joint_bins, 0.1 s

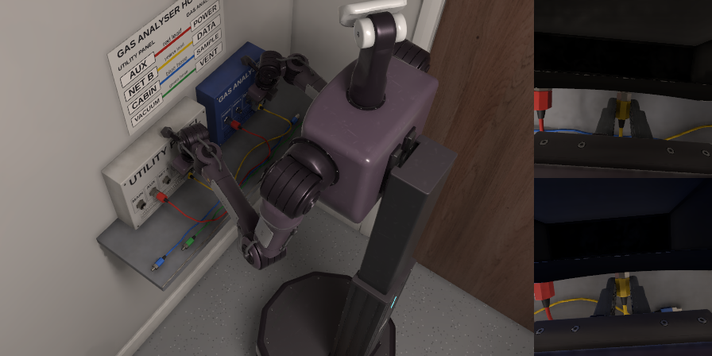R joints 7 1 9 93 -41 -86 31, 516 -239 105, 24 1 -97, 3 -100 0, 17. L joints 7 3 -21 94 0 -87 21, 510 106 105, 24 1 -97, 1 -100 0, 17. Torso joints 910. Base. Camera -293 791 1531, 35 -47 -81, -79 -61 1

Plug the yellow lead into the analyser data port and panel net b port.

129 128 128 127 128 128 128 0 128 128 129 127 128 128 128 0 128 128 128 128
